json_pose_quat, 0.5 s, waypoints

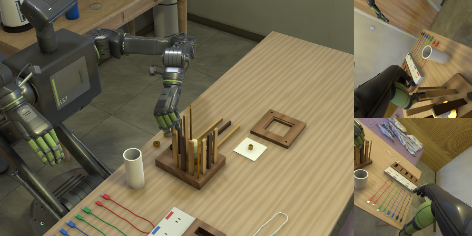R 368 -327 306, 0 0 -100, 100 0 0, 96, tips 15 -12 123, 21 106 124, 4 106 125, -13 107 122, -28 104 102. L 531 26 197, 44 -1 -90, 2 100 0, 8, tips 15 -30 123, 15 -63 125, 7 -44 74, -10 -40 65, -21 -39 59. Base. Camera 1195 -808 1128, -47 61 -64, 80 59 -3
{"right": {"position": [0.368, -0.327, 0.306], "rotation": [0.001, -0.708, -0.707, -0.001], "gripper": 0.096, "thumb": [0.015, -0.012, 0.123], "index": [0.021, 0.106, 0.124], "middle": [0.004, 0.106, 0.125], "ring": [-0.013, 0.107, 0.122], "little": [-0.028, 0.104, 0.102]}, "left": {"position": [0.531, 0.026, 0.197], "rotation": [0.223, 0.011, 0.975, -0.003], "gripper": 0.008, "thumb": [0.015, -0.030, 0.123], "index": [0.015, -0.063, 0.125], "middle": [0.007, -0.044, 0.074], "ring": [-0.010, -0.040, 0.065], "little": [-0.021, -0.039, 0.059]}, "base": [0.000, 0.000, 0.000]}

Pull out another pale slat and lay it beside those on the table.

{"left": {"position": [0.531, 0.025, 0.181], "rotation": [0.224, 0.011, 0.975, -0.003], "gripper": 0.004, "thumb": [0.015, -0.031, 0.124], "index": [0.015, -0.062, 0.125], "middle": [0.006, -0.044, 0.074], "ring": [-0.010, -0.040, 0.066], "little": [-0.021, -0.039, 0.060]}}
